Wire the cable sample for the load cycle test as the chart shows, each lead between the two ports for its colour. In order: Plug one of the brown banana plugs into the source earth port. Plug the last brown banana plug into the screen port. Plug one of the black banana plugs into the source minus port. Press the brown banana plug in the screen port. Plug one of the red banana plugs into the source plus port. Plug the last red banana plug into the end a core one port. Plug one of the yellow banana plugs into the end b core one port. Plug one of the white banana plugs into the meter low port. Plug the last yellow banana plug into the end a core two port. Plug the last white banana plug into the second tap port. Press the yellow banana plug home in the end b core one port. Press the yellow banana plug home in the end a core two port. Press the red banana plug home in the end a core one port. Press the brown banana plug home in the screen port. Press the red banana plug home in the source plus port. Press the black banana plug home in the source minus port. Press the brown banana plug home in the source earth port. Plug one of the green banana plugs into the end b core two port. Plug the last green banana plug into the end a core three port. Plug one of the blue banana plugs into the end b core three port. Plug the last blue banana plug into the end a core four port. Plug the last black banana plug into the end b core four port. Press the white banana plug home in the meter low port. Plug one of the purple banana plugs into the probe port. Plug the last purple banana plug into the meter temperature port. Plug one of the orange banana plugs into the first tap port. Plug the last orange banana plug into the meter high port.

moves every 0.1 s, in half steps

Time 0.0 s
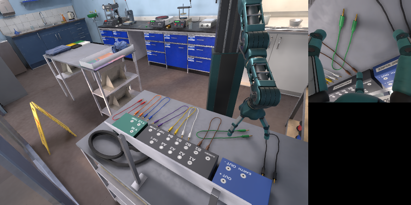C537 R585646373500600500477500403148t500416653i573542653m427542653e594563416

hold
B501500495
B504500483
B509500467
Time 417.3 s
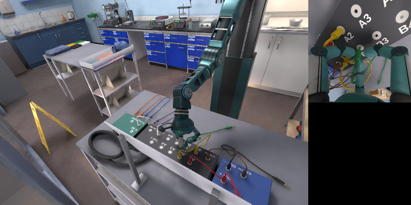C537 R514652362509599490535506593023t500480636i517510636m483510637e558580432

R502496494511482513500
R502498496507488509500
hold
R500500500
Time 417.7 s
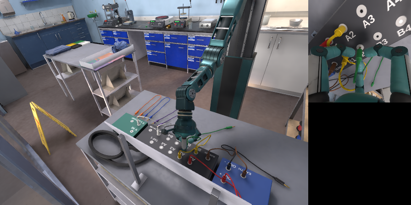C537 R514651362503600496526503596023t500480636i517510636m483510637e558578430

hold
hold
Rt500506500i496498500m505497499
R502500500
Rt500505500i496498500m505497500
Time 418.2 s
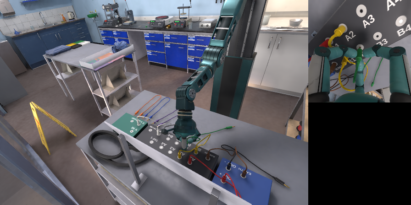C537 R515651362503600496527503596014t500485636i514508636m486508636e559579430

Rt500504500i496498500m504498500
Rt500499500i496498500m502499500
Ri496498500m499500500
R500502500t500500499i499500500m501500500
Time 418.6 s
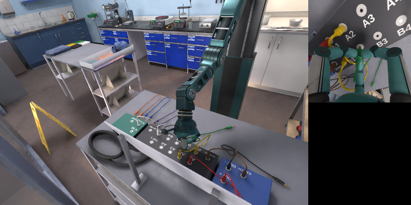C537 R515651362503600496527503596011t500485637i510506637m487507637e559579430

Rt500507496i493496494m508495494
Rt500511493i488493489m514492489
Rt500511493i487493489m514492488
Rm514492489
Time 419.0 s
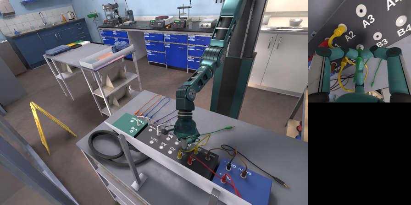C537 R515651362503600496527503596008t500487635i510506636m489506636e559579430

hold
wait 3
R502498500
hold
hold
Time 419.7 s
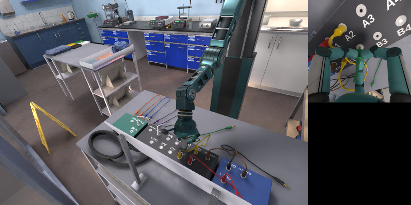C537 R515651362503600496527503596008t500487636i510506636m489506636e559579430

hold
R500502498
R500506500
R502508500t500511493i486492489m515492489
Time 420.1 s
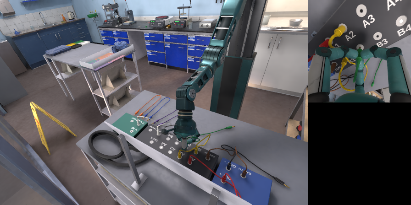C537 R515651362503600496527503596008t500487636i510506636m489506636e559579430

R502510500t500512492i484491487m516491487
R502512500t500514490i483490484m518490484
R502514500i482490484m519489484
R502514500
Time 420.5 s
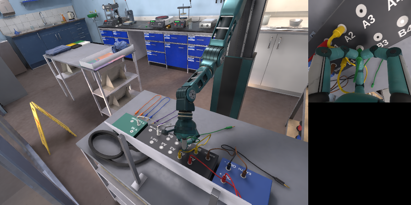C537 R515653362503600496527503596008t500488635i510506636m489506636e558578430

R504512502
R504514502
R504518500
R504520500
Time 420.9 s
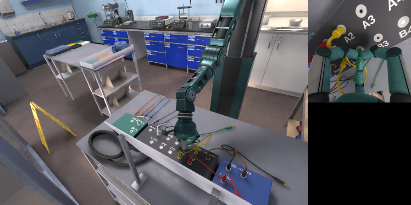C537 R515653362503600496527503596008t500488635i510506635m489506636e558578429

R504522502
R504524502
R504524500
hold
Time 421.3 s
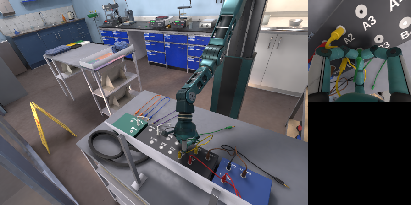C537 R514655362503600495527504596008t500488635i510506635m489506635e557577429

hold
R504514502
R502510500
R502502500
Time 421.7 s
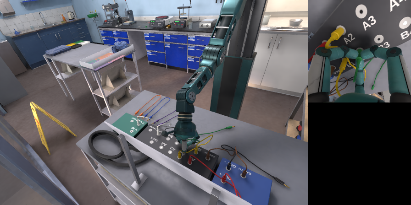C537 R514655362503600496526503596008t500488635i510506635m489506635e557577429

R502494500
hold
Rt500514491i483490485m517490485
Rt500515489i481489483m519489483
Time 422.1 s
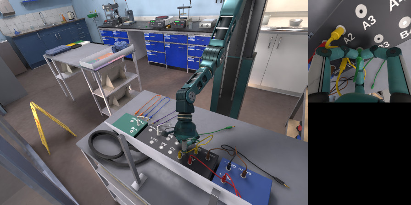C537 R514654362503600496526503596007t500488636i510506636m489506636e558578429

Rt500512492i485491487m515491487
Ri485492488m515491488
R500498500t500507494i490494491m510494491
R500500500t500499498i500500497m501500497
Rt500493501i507504500m494503500
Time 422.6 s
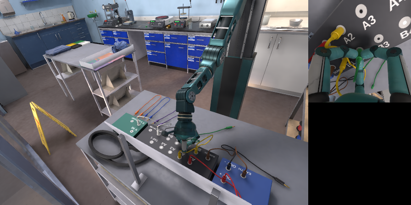C537 R514654362503600496526503596008t500487636i510506636m489506636e558578429

R500500500t500492501i508505501m493504501
Rt500493501i508504501m493504501
R500502500t500495500i503502500m497502500
hold
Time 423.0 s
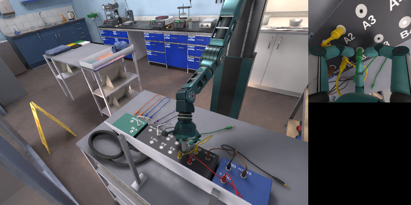C537 R515654362503600496527503596025t500478636i518510636m482510636e558578429

Rt500499500i499500500
hold
Rt500501500
hold
R500502502
Rt500501500
hold
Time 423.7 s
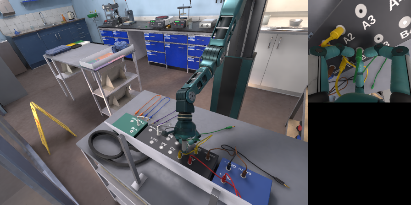C537 R515655362503600496526503596024t500479636i517510636m482510636e558578429

Rt500501501
hold
R500496500
R500484500e498480498
R498470498e496462496
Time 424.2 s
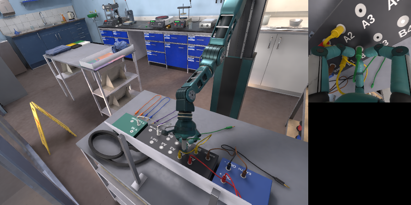C537 R515652362504600496526503596024t500480637i517510636m482510636e558577430

R498460498e496456496
R502470502e500468500
R502484502t500500499
hold
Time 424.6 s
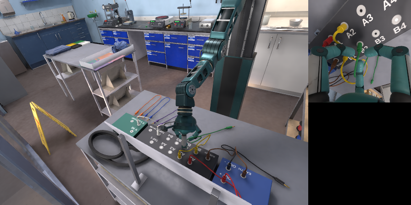C537 R515647362503600496527503596024t500480637i517510636m482510636e558570429

hold
R498500498
hold
hold
hold
